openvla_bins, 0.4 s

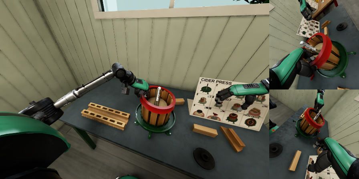R 464 80 450, 3 77 63, -86 -30 41, 65, tips 15 6 124, 21 87 126, 4 87 126, -13 87 122, -27 89 109. L 41 44 539, 2 66 75, -99 13 -8, 0, tips 13 -40 123, 22 -54 123, 4 -54 124, -10 -43 56, -22 -42 51. Base. Camera 630, -3 -77 -63

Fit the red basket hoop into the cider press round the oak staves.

128 128 128 128 128 128 172 128 128 128 128 128 128 128 128 128 128 128 128 128 128 128 128 127 126 128 128 128 0 128 128 128 128 128 128 128 128 128 128 128 128 128 128 128 128 128 128
